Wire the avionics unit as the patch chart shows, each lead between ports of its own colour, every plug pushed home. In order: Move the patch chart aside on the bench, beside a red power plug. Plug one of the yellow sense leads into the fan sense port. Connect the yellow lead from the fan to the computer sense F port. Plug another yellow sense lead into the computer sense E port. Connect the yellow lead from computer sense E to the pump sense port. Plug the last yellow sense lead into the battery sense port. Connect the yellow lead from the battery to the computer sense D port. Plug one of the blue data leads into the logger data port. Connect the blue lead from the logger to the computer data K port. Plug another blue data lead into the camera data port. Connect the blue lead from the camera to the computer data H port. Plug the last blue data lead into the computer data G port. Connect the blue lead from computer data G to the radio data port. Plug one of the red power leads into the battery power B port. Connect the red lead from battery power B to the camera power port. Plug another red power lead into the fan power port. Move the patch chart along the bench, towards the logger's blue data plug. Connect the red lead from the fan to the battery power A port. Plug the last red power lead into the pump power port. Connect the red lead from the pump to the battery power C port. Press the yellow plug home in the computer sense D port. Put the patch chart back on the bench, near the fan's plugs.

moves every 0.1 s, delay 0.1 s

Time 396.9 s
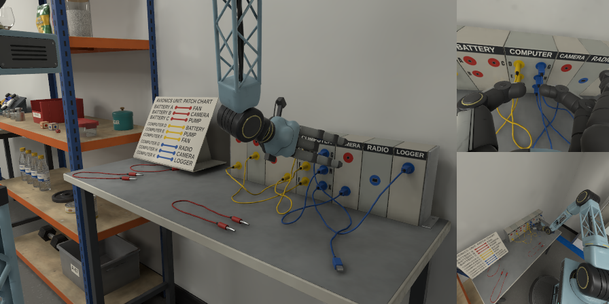C514 R548556499565540565572495431020t500477657i530620661m500520660r470616664e488420414

R498499499500501500500t500498500i500503498m500503500
R491496496499507500500t500497500m500504500
R484493493498514501500r500505496
R483494488497517504500e496481517
R488499486497516507500e496481518
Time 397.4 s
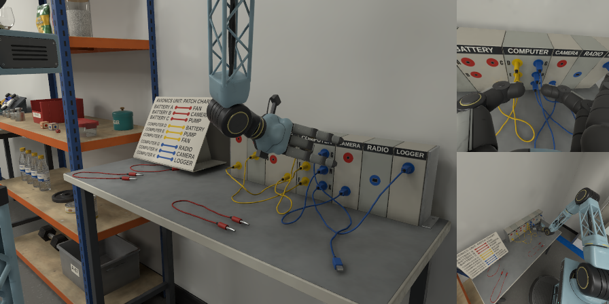C514 R544554496572542555563495423026t500474657i530624658m500524660r470622659e487416417

R492506489497511508500i500501499e496481535
R494508495498505507500e495480555
R496505499498503505500e492479566
R501496498499503503500i500502498e487478568
R503494497499504503500e485482564
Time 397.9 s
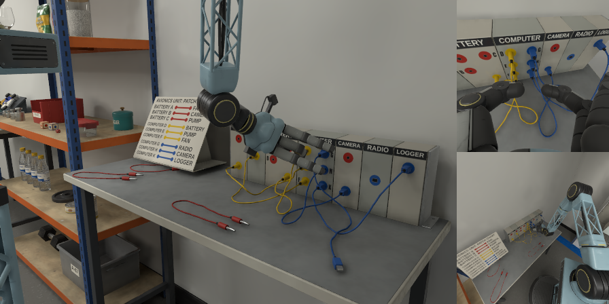C514 R540556492573552544553499415027t500474657i530623659m500524660r470625657e485407437

R501498497499503503500e485487559
R499501498498503504500e485492555
R499500498498503503500e484495552
R501497498499504503500e482494549
R500497495499505507500e483488532
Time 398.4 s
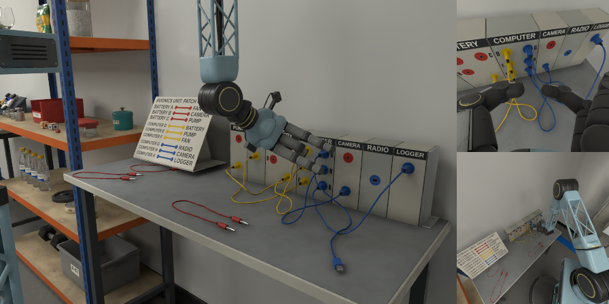C514 R541555490572556541549501413027t500474657i530623659m500524660r470625657e478401465

R499499492499507513500e487481508
R499500489499509517500e491477490
R499501489499509518500e494478482
R498501489500508518500e495481482
R498502488500508517500e496485483
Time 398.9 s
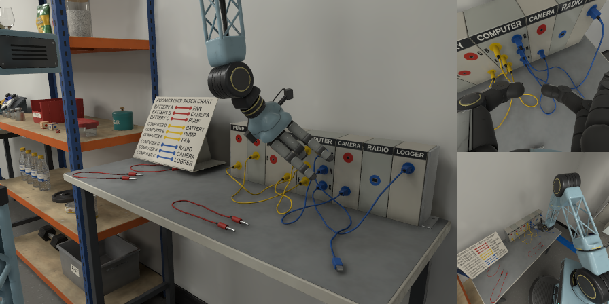C514 R540556486561573532535511407027t500474657i530623659m500524660r470625657e473393468

R498503485501510516500e497489486
R498504482501512515500e499492488
R497504480500514510500e497496503
R496506479499517506500e494501522
R495508479498519502500e491507539
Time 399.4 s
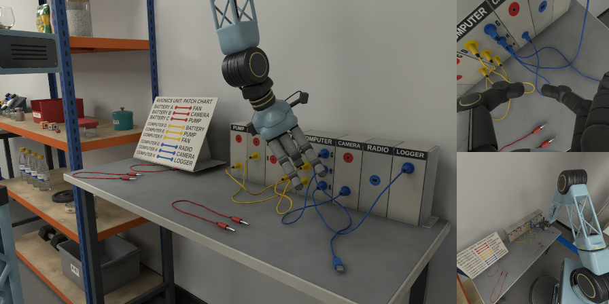C514 R539558477548585522511519402027t500474657i530623659m500524660r470625657e471388463

R496507481497518500500e488510547
R498504486498513499500e490509537
Re494505520
R500500498
hold
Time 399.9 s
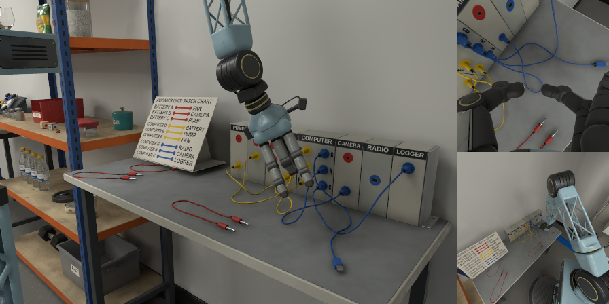C514 R537560470551586510490517402027t500474657i530623659m500524660r470625657e468391478

hold
hold
R500497497498505499500
R501494495497510498500e484504536
R502493494496512498500e477510552
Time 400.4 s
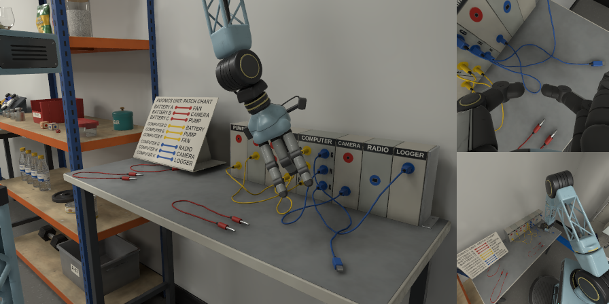C514 R537560469552585506486516402027t500474657i530623659m500524660r470625657e467392481

R503498490496514497500e475522561
R505504485495515497500e475533563
R506509483494516497500e476542561
R507510483493517497500e478544554
R507511482493518497500e481544546
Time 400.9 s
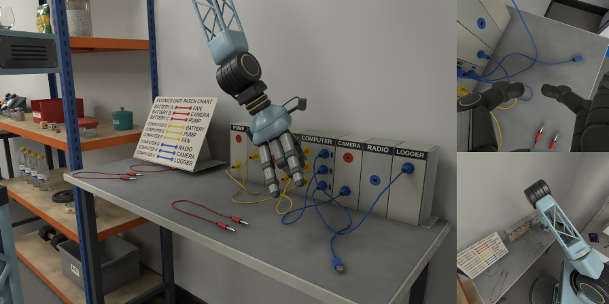C514 R540561462554583487462510408027t500474657i530623659m500524660r470625657e456402507

R508511481493518497500e485543537
R508512481493518497500e489539528
R507512481493518498500e494536520
R507512481493518499500
R508512481492517499500
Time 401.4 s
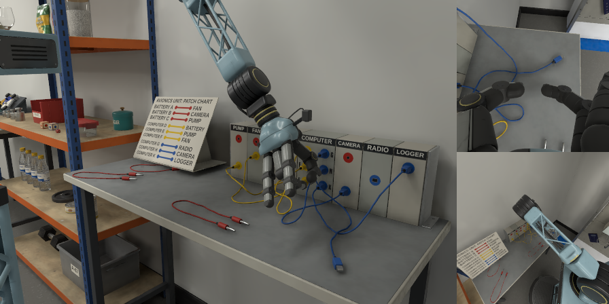C514 R543567451548579462436502424027t500474657i530623659m500524660r470625657e451421522

R508514481493517500500
R507514481493518500500e517523490
R508513481493518501500e522519483
R508513481493517501500e525517478
R508514482494517501500e528517473
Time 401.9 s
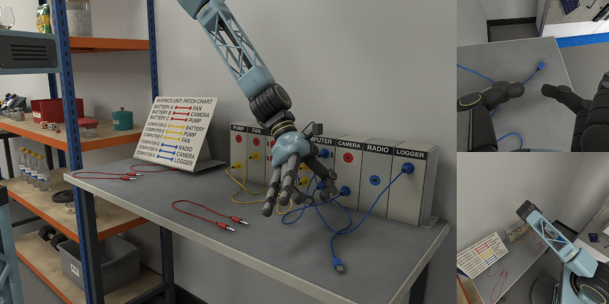C514 R547573441532573439415493447027t500474657i530623659m500524660r470625657e458433519

R508514481494517502500e529517469
R509514481494517502500e530519465
R508515482494517503500e531525462
R507518486494517503500e528530462
R505520490495516503500e525532462
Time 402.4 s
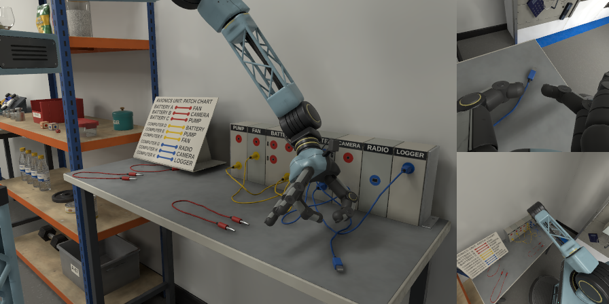C514 R550581431508566425404486477027t500474657i530623659m500524660r470625657e473443502

R503515494497511502500e516523475
Re508511489
hold
R499499501
hold
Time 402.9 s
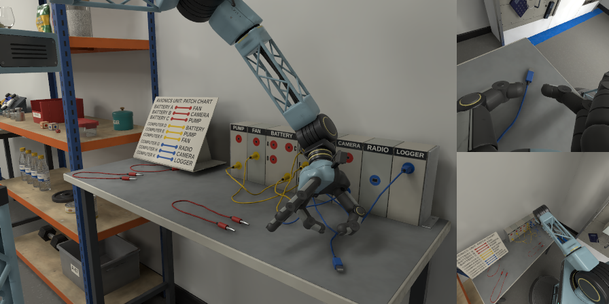C514 R551586429496563423402483490027t500474657i530623659m500524660r470625657e480452492

hold
R501504486e508500485
R501511473
R502520471500501500500e517509464
R501525482e516513463
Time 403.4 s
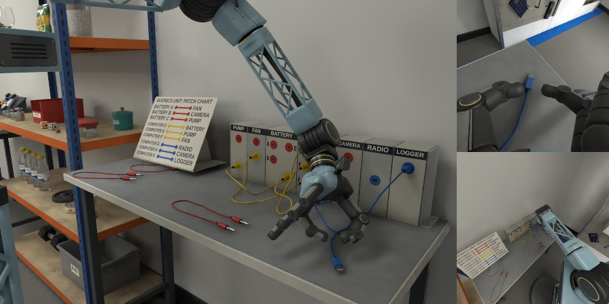C514 R551589422496563423402482490027t500474657i530623659m500524660r470625657e482453487

R501522491e512513469
R500517496e507511481
R500510499e503506490
hold
Rt500499501
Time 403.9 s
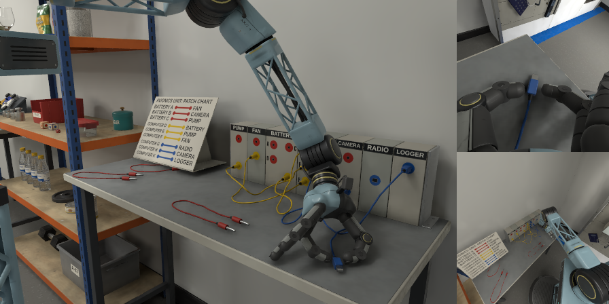C514 R552597419497563423402483491027t500474657i530623659m500524660r470625657e487458474

hold
hold
R498501502
R498501504t500501501i500502498m500499500
R498501504t500505501m500495500
hold
